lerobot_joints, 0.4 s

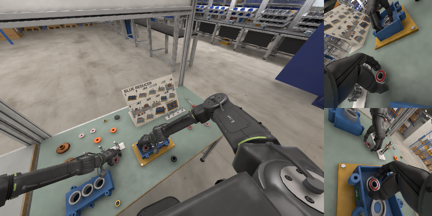R joints 73 30 -121 97 32 -23 49, 448 -35 900, 0 0 -100, 54 84 0, 40, tips 12 13 105, 20 66 105, 6 65 105, -9 34 55, -18 32 50. L joints 69 46 -122 97 19 -16 57, 449 154 872, 0 0 -100, -67 74 0, 48, tips 13 -9 105, 20 -69 106, 5 -69 105, -8 -34 56, -18 -33 50. Torso joints 891. Base. Head -20 45. Camera 130 -27 1563, 66 -24 -71, -34 -94 0
{"right_j1.pos": 73.4, "right_j2.pos": 30.2, "right_j3.pos": -121.3, "right_j4.pos": 97.0, "right_j5.pos": 32.1, "right_j6.pos": -22.8, "right_j7.pos": 49.5, "right_grip.pos": 50, "right_thumb_x.pos": 12.4, "right_thumb_y.pos": 12.8, "right_thumb_z.pos": 104.6, "right_index_x.pos": 20.4, "right_index_y.pos": 65.6, "right_index_z.pos": 105.2, "right_middle_x.pos": 5.6, "right_middle_y.pos": 65.5, "right_middle_z.pos": 104.9, "right_ring_x.pos": -8.5, "right_ring_y.pos": 33.9, "right_ring_z.pos": 55.3, "right_little_x.pos": -18.2, "right_little_y.pos": 32.5, "right_little_z.pos": 50.4, "left_j1.pos": 69.5, "left_j2.pos": 45.6, "left_j3.pos": -122.0, "left_j4.pos": 97.0, "left_j5.pos": 19.5, "left_j6.pos": -16.1, "left_j7.pos": 57.4, "left_grip.pos": 59, "left_thumb_x.pos": 12.7, "left_thumb_y.pos": -8.9, "left_thumb_z.pos": 104.6, "left_index_x.pos": 19.6, "left_index_y.pos": -69.5, "left_index_z.pos": 105.6, "left_middle_x.pos": 5.5, "left_middle_y.pos": -69.3, "left_middle_z.pos": 105.2, "left_ring_x.pos": -8.2, "left_ring_y.pos": -33.8, "left_ring_z.pos": 55.9, "left_little_x.pos": -18.2, "left_little_y.pos": -32.9, "left_little_z.pos": 50.4, "t1.pos": 891.1, "forward.pos": 0.0, "left.pos": 0.0, "turn_left.pos": 0.0, "pan.pos": -20.1, "tilt.pos": 45.4}

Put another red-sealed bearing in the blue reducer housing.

{"right_j1.pos": 78.0, "right_j2.pos": 33.6, "right_j3.pos": -122.7, "right_j4.pos": 102.3, "right_j5.pos": 32.5, "right_j6.pos": -24.8, "right_j7.pos": 52.6, "right_grip.pos": 59, "right_thumb_x.pos": 12.4, "right_thumb_y.pos": 8.8, "right_thumb_z.pos": 104.6, "right_index_x.pos": 20.4, "right_index_y.pos": 69.6, "right_index_z.pos": 105.2, "right_middle_x.pos": 5.6, "right_middle_y.pos": 69.4, "right_middle_z.pos": 104.9, "right_ring_x.pos": -8.6, "right_ring_y.pos": 34.1, "right_ring_z.pos": 55.1, "right_little_x.pos": -18.0, "right_little_y.pos": 32.5, "right_little_z.pos": 50.5, "left_j1.pos": 69.6, "left_j2.pos": 45.8, "left_j3.pos": -122.0, "left_j4.pos": 97.5, "left_j5.pos": 19.5, "left_j6.pos": -16.4, "left_j7.pos": 57.4, "left_grip.pos": 49, "left_thumb_x.pos": 12.6, "left_thumb_y.pos": -14.9, "left_thumb_z.pos": 104.6, "left_index_x.pos": 19.6, "left_index_y.pos": -64.5, "left_index_z.pos": 105.6, "left_middle_x.pos": 5.5, "left_middle_y.pos": -63.8, "left_middle_z.pos": 105.2, "left_ring_x.pos": -8.2, "left_ring_y.pos": -33.6, "left_ring_z.pos": 56.2, "left_little_x.pos": -18.4, "left_little_y.pos": -32.9, "left_little_z.pos": 50.0, "t1.pos": 890.8, "forward.pos": -0.1, "left.pos": 0.0, "turn_left.pos": 0.0, "pan.pos": -20.1, "tilt.pos": 45.4}
